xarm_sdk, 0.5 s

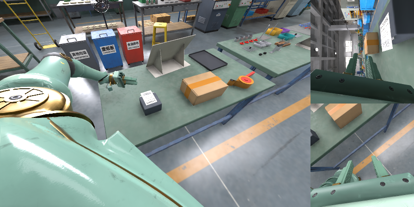R 429 -265 1084, 47 33 -82, 57 -82 0, 50. L 453 469 925, 54 -84 -6, 18 18 -97, 26. Base. Head 38 52. Camera 129 47 1358, 48 38 -79, 62 -78 0
right.set_servo_cartesian([428.8, -264.7, 1083.6, 179.9, -35.1, 35.0])
right.set_gripper_position(387)
left.set_servo_cartesian([453.3, 469.1, 924.7, -93.4, 14.6, -148.1])
left.set_gripper_position(200)
base.move(0.0, 0.0, 0.0)
head.move(38.4, 52.0)

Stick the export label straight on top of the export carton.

right.set_servo_cartesian([428.6, -264.9, 1083.5, 179.9, -35.1, 35.0])
left.set_servo_cartesian([436.8, 469.3, 892.4, -98.6, 12.4, -152.5])
left.set_gripper_position(196)
base.move(-0.1, 0.2, 0.0)
